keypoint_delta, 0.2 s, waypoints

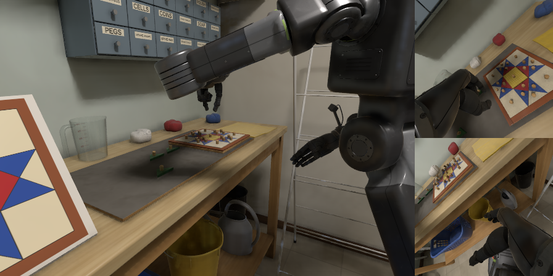R 355 313 862, -71 45 -54, -36 42 83, 96, tips 15 -12 123, 21 106 124, 4 106 125, -13 107 122, -28 104 102. L 11 131 918, -1 100 1, 79 1 -61, 11, tips 15 -28 124, 15 -65 125, 7 -43 74, -10 -40 66, -22 -39 59. Base. Camera 305, 0 26 97, 100 1 0

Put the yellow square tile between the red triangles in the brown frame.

R500500500 L502497471495500499505501497t500499500i500500500m500500500r500500500l500500500 B500500500
